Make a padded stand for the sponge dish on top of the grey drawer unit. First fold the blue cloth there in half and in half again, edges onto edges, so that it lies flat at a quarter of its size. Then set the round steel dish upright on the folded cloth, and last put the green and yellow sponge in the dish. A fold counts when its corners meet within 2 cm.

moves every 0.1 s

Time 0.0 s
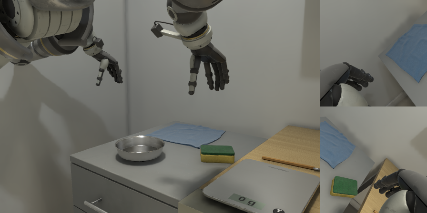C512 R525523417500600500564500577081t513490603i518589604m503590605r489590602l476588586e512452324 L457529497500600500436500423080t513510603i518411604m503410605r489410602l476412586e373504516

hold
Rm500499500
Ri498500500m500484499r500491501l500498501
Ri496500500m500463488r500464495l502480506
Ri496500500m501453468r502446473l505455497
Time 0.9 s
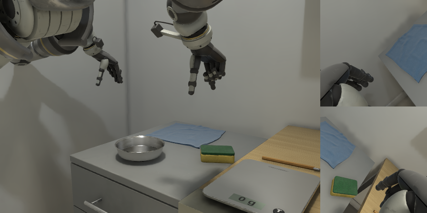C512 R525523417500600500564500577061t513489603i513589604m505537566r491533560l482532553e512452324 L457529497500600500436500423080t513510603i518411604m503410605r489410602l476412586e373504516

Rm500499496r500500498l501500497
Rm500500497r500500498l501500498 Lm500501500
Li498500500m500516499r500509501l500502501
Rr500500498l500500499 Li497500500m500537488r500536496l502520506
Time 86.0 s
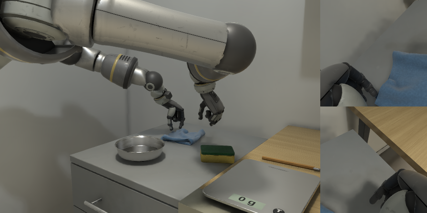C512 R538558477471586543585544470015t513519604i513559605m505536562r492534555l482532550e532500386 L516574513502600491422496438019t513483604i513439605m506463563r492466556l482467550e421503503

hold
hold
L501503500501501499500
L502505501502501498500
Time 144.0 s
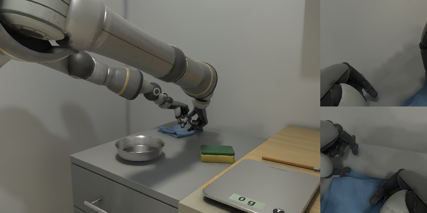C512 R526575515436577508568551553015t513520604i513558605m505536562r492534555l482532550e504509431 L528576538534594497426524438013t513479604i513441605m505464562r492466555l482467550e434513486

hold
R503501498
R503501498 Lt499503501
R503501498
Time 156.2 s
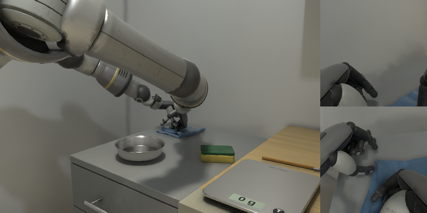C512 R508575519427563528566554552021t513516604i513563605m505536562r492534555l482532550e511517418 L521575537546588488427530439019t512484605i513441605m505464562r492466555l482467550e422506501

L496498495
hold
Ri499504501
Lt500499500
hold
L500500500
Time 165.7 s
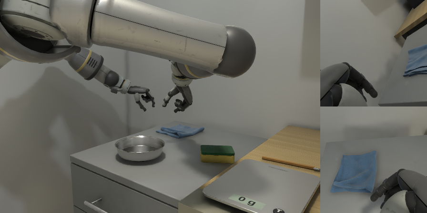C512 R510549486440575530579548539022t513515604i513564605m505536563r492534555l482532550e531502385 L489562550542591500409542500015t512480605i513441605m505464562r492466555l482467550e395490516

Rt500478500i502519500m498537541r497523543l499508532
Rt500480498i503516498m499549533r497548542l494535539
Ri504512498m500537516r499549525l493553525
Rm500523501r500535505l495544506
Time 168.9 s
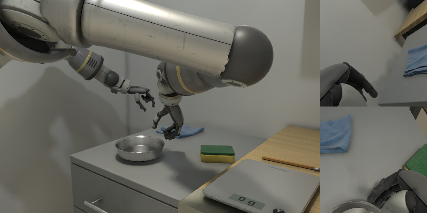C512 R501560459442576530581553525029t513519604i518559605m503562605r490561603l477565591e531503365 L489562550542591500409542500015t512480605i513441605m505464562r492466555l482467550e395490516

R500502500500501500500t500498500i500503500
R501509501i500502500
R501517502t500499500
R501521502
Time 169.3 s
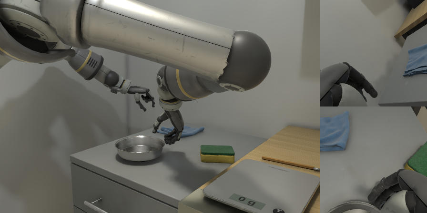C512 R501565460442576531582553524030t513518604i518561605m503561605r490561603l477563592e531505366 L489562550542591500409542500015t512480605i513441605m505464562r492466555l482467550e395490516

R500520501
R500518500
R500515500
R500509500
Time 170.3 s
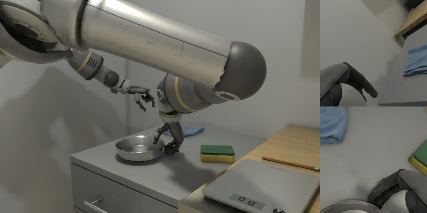C512 R501573460442576531582553524028t513519604i518560605m503560605r490559603l477562592e530509367 L489562550542591500409542500015t512480605i513441605m505464562r492466555l482467550e395490516

Rt500504500i500496500m500496500r500494500l500496500
Rt500503500i500496500m500496500r500494500l500495500
Rt500503500i500496500m500496500r500494500l500495500
Rt500503500i500496500m500496500r500494499l500495500
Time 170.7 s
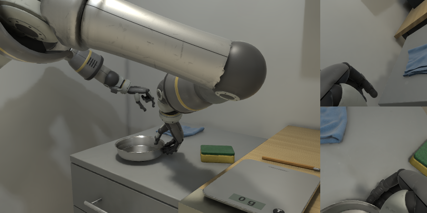C512 R501573460442576531582553524018t513524604i518554605m503554605r490550603l477555592e530509367 L489562550542591500409542500015t512480605i513441605m505464562r492466555l482467550e395490516

Rt500503500i500496500m500495500r500494499l500494500
Rt500504500i500495500m500495500r500494500l500495500
Rt500504500i500495500m500495500r499500500l500494500
Rt500504500i500495500m500495500r500501500l500494500
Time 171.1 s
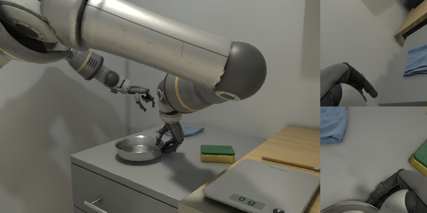C512 R501573460442576531582553524009t513527604i518549605m503549605r489547603l477549592e530509367 L489562550542591500409542500015t512480605i513441605m505464562r492466555l482467550e395490516

Rt500504500i500495500m500495500l500494500
Rt500504500i500497500m500500499
Rt499504500i500501499m500501499
Rt499504500
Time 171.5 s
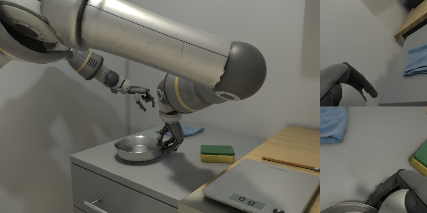C512 R501573460442576531582553524003t513532604i518547605m503548605r490548602l476544592e530509367 L489562550542591500409542500015t512480605i513441605m505464562r492466555l482467550e395490516

Rt500504500i500501500
Rr500499500l500501500
Rt502516493i499492497m500496498r500497499
Rt504530482i499483492m500492496r500495498
R501499500t507539471i499478488m501488494r501494497
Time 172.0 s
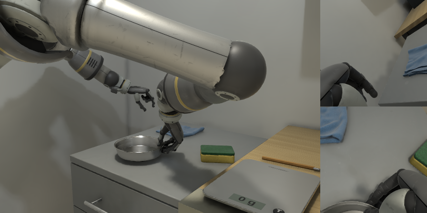C512 R501572460442576531582553524000t513536604i517547605m503547604r489547602l476544592e530509367 L488562550542591500409542500015t512480605i513441605m505464562r492466555l482467550e395490516

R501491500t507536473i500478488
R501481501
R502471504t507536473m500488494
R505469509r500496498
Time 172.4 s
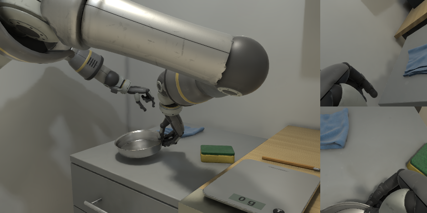C512 R501567460443576531582552524000t513536603i517545604m505548605r490546602l476544592e531506366 L489562550542591500409542500015t512480605i513441605m505464562r492466555l482467550e395490516

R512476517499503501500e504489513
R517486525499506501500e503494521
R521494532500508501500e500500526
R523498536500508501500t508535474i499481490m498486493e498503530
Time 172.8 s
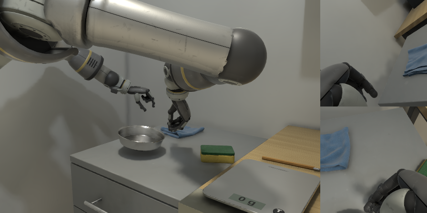C512 R508558471444576535583553517000t511544600i517540602m506546604r490543600l476544592e532504374 L489562550542591500409542500015t512480605i513441605m505464562r492466555l482467550e395490516

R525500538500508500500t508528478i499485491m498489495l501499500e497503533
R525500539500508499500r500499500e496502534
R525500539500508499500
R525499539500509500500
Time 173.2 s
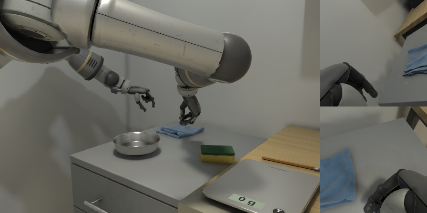C512 R520558488449576541585553507000t510545600i517539602m503547605r490542600l477544592e530505389 L489562550542591500409542500015t512480605i513441605m505464562r492466555l482467550e395490516

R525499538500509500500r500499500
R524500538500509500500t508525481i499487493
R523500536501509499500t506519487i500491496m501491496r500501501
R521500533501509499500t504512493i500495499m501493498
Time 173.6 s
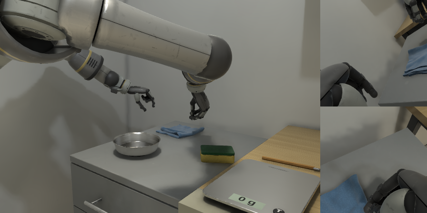C512 R529558503454576546584553497000t510545600i517540602m503547605r490541600l477543592e525505405 L489562550542591500409542500015t512480605i513441605m505464562r492466555l482467550e395490516

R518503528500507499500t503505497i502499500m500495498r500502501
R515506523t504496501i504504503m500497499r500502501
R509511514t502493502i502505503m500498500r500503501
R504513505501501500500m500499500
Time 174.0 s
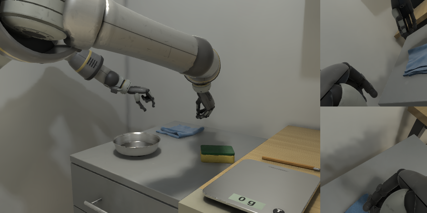C512 R536560514458576550584553491000t510542600i518542605m503547605r490543601l477543592e518505417 L489562550542591500409542500015t512480605i513441605m505464562r492466555l482467550e395490516

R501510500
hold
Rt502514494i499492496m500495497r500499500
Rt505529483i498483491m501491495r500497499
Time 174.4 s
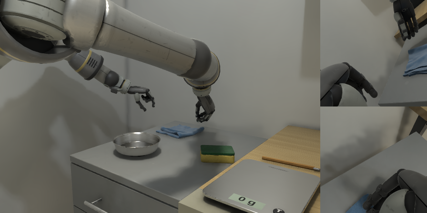C512 R537563515458575551584553491000t511539601i519544606m503546605r490545602l477543592e517506417 L489562550542591500409542500015t512480605i513441605m505464562r492466555l482467550e395490516

R500501500t500491502i500499500m500499500r500500501
Rt501491503m500496500r500498501
R496497497t502485503i502509502m500504500r500507501l499509500
R491491490t501486502i502512501m500508500r500510500l499511500
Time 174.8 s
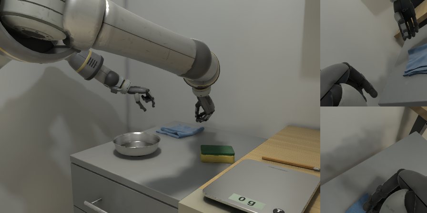C512 R537563514458575551584553491000t511536602i519543606m503544605r490544602l477544592e518506417 L489562550542591500409542500015t512480605i513441605m505464562r492466555l482467550e395490516

R485487480t500487501i500514501m500513500l500511500
R477486471t500488501i500512500m500512501r500511500l499512500
R472491464500499500500i499508499m500509500r500509500l500508500
R470497459499497500500l500507500
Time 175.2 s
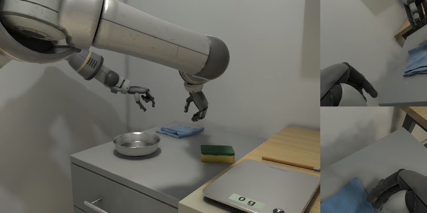C512 R527558503459576551585552491027t511520604i519559606m503559606r490558602l476560592e525505403 L489562550542591500409542500015t512480605i513441605m505464562r492466555l482467550e395490516

R468502457499496501500t501498501i499502499
R468503457500496501500
R468504457500496500500r500501500
R468504458500496500500t501500500e506499467
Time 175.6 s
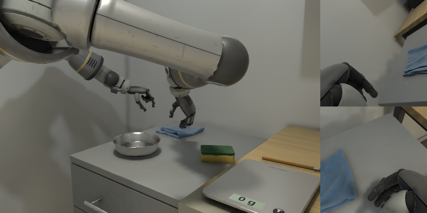C512 R515559486456576548585553495031t512518605i518561605m503561605r490561602l476563592e530506386 L489562550542591500409542500015t512480605i513441605m505464562r492466555l482467550e395490516

R469504460500496501500
R472503463499496501500
R478502470
R484502478500498500500
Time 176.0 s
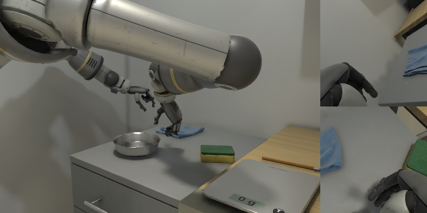C512 R501560468453576546585553499031t513518605i518561605m503561605r490562602l476563592e531506375 L489562550542591500409542500015t512480605i513441605m505464562r492466555l482467550e395490516

R490502487
hold
R499500499
hold
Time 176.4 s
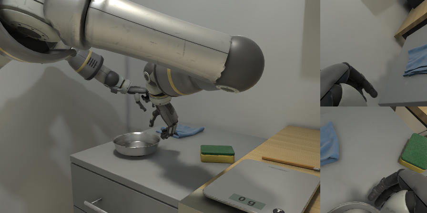C512 R499560464453576545585553500031t513518605i518561605m503561605r490562602l476563592e531506372 L489562550542591500409542500015t512480605i513441605m505464562r492466555l482467550e395490516

hold
hold
R500509502
R500519503
R499522503
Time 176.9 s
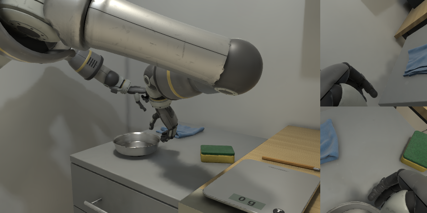C512 R499564465453576545585553500031t513518605i518561605m503561605r490562602l476563592e530508373 L488562550542591500409542500015t512480605i513441605m505464562r492466555l482467550e395490516

R500520502
R500517501
R500516499
R500509500
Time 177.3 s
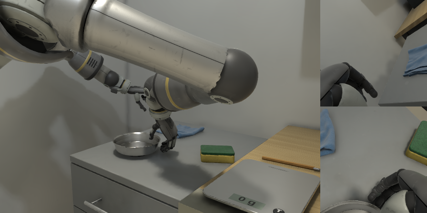C512 R499572465453576545585553501031t513518605i518561605m503561605r490562602l476563592e529512374 L489562550542591500409542500015t512480605i513441605m505464562r492466555l482467550e395490516

R500503500
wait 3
Rt500502500i500499500m500498500r500498500l500499500
Rt500505500i500495500m500495500r500495500l500496500
Rt500505500r500495500
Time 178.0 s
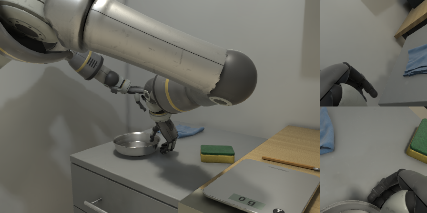C512 R499573465453576545585553501028t513519605i518560605m503559605r490560602l476562592e529512374 L489562550542591500409542500015t512480605i513441605m505464562r492466555l482467550e395490516

Rt500505500i500495500m500495500r500495500l501496500
Rt500504500i500495500m500495500r500495500l501495500
Rt500504500i500495500m500495500r500495500l500494500
Rt500504500i500495500m500495500r500495500l500494500
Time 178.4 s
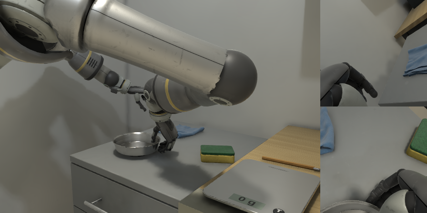C512 R499573465453576545585553500016t513525605i518553605m503553605r490553602l477556592e529512374 L489562550542591500409542500015t512480605i513441605m505464562r492466555l482467550e395490516

Rt500504500i500495500m500495500r500495500l500494500
Rt500505500i500495500m500495500r500495500l500494500
Rt500505500i500495500m500495500r500494500l500494500
Rt500505500i500495500m501500500r500494500l500494499
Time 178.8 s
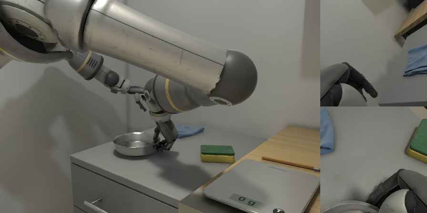C512 R499573465453576545585553500004t513531605i518547606m503548606r490547603l477547592e529512374 L489562550542591500409542500015t512480605i513441605m505464562r492466555l482467550e395490516

Rt500505500i500494500r500499500
Rt500505500
Rt500508497i499495498m500496499r500497499l500497500
Rt503524488i498486493m500491497r500495498
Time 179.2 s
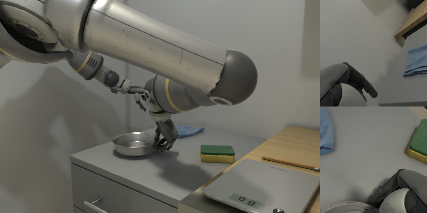C512 R499573465453576545585553501000t513534605i518545606m504547605r489546603l476543592e529512374 L489562550542591500409542500015t512480605i513441605m505464562r492466555l482467550e395490516

Rt504531482i498482490m500490496r501494497
hold
Rt506533479i501480489m501491495r501495498
Rt507536475i499479488m501490494
Rt507538472i498477487m501489494
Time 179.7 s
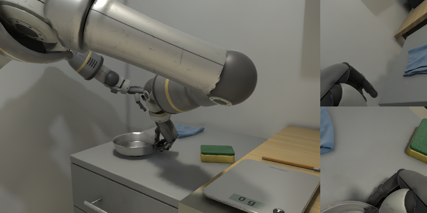C512 R499573465453576545585553501000t513535604i518544605m504546605r489545602l476542592e529512374 L489562550542591500409542500015t512480605i513441605m505464562r492466555l482467550e395490517

R500499500i498477486r501494497
Rt507538472
hold
hold
R500493501t506536475i498478487r501495498
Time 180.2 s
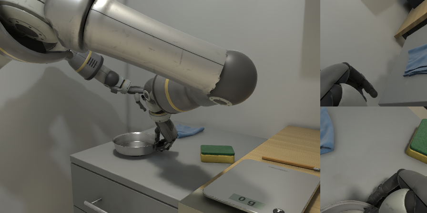C512 R499573465453576545585552500000t513535604i518544605m506546605r490545602l476542592e529512374 L489562550542591500409542500015t512480605i513441605m505464562r492466555l482467550e395490517

R500487501t506534477i498479488m498490495e503491501
R501485501t506533478i498480489
R501485500t506532479m498490495r500495498
R500485500t506532480i498481490m500491495
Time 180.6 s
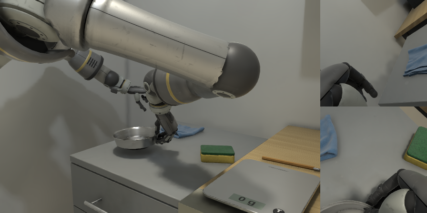C512 R499567466453576545585552500000t513534604i518544605m503546605r490544602l476542592e530509374 L489562550542591500409542500015t512480605i513441605m505464562r492466555l482467550e395490516

R500487500r500496498
R501492500500500501500
Rt505531481i498482490
hold
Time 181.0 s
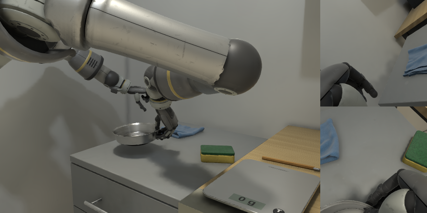C512 R499564466453576545585553500000t513535604i518544605m504546605r489545602l476542592e530508374 L489562550542591500409542500015t512480605i513441605m505464562r492466555l482467550e395490516

Rm500491496
R501499501500500501500t505531482
R506494507500500502500i498482491
R511489514500500503500
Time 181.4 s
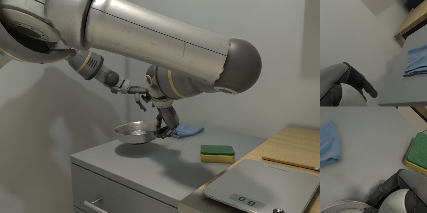C512 R501562468452575545584554500000t513535604i518544605m504546605r489545602l476542592e530507374 L489562550542591500409542500015t512480605i513441605m505464562r492466555l482467550e395490516

R515487519
R518488521500500502500
R520491525500501502500
R521494527500502502500
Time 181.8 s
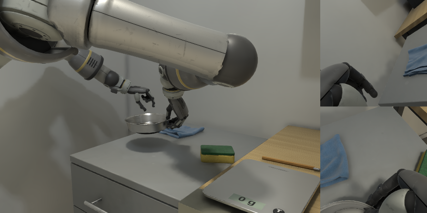C512 R508558478451574545583556499000t513534604i518544605m504546605r489544602l476542592e531505380 L489562550542591500409542500015t512480605i513441605m505464562r492466555l482467550e395490516

R523497531500503502500
R527498534501503501500
R528499536501503501500
R527499536500503501500e493497532
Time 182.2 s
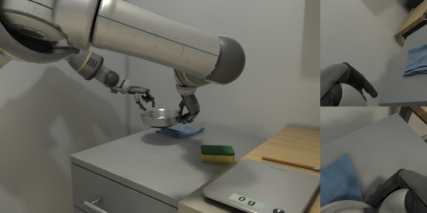C512 R520558493451573548582557496000t513535604i518544605m504546605r489544602l476542592e529506392 L489562550542591500409542500015t512480605i513441605m505464562r492466555l482467550e395490516

R527499536500504501500e491496534
R526499534500504501500e489497534
R523500530500503501500m500491495r501497499
R520501526501503501500
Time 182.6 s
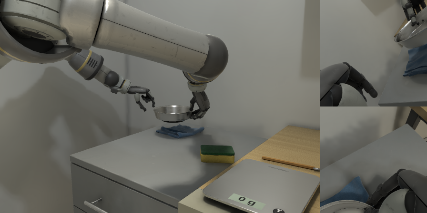C512 R530558506453573549581558492000t513535604i518544605m504546605r490544602l476542592e524504407 L489562550542591500409542500015t512480605i513441605m505464562r492466555l482467550e395490516

R517506521
R514509517
R510513512
R507513508
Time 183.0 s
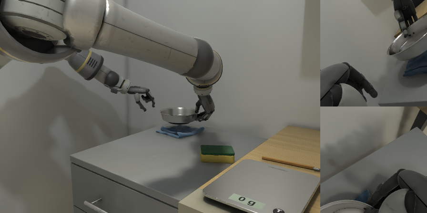C512 R536563514453573551581558491000t513534604i518544605m503546605r490545602l476542592e518505416 L489562550542591500409542500015t512480605i513441605m505464562r492466555l482467550e395490516

R503508503
R501502501
hold
hold
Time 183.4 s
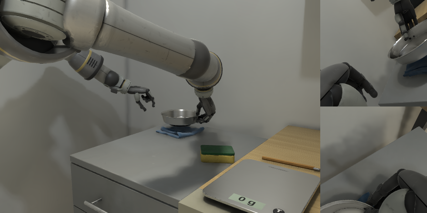C512 R537564515454573551581558491000t513534604i518544605m503546605r490545602l476542592e517506418 L489562550542591500409542500015t512480605i513441605m505464562r492466555l482467550e395490516

R499504499
R499507499
R500509499
R500508499
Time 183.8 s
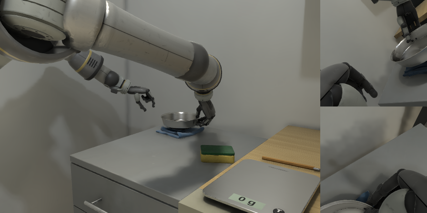C512 R537568514454573551581558491000t513534604i518544605m503546605r490545602l476542592e516508418 L489562550542591500409542500015t512480605i513441605m505464562r492466555l482467550e395490516

R500508498
R501507498
R501504499
R500501500
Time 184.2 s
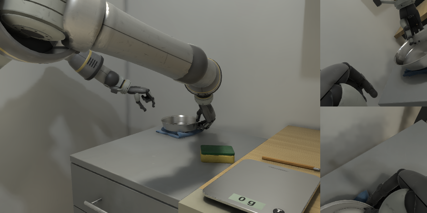C512 R537570514454573551581558491000t513534604i518544605m503546605r490545602l476542592e516509418 L489562550542591500409542500015t512480605i513441605m505464562r492466555l482467550e395490516

hold
hold
R500500499t504524488i499485493m501493497r500498499
Rt501509497i499495498m500498499r500499500
R500499500500500500500t500499500i501500500m500501500r500501500
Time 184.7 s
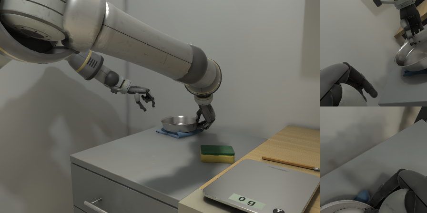C512 R537571514454573551581558491000t513534604i516544605m504546605r490545602l476542592e515509419 L489562550542591500409542500015t512480605i513441605m505464562r492466555l482467550e395490516

R500499500i502501500l500501500
Rm500501500r500501500l500502500
Rt501500500i500501500m500501500r500501500
Rt501498500i500503500m500503500r500503500l500504500
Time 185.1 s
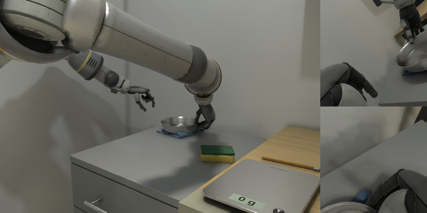C512 R537570514454573551581558491002t512532604i517546605m503548605r490546602l476543591e515509419 L489562550542591500409542500015t512480605i513441605m505464562r492466555l482467550e395490516

Rt500493500i500508500m500507500r500507500l500507500
Rt500490500i500510500m500510500r500509500l500513500
Rt500490500i500510500m500509500r500509500l500512500
Rt500493500m500505500r500507500
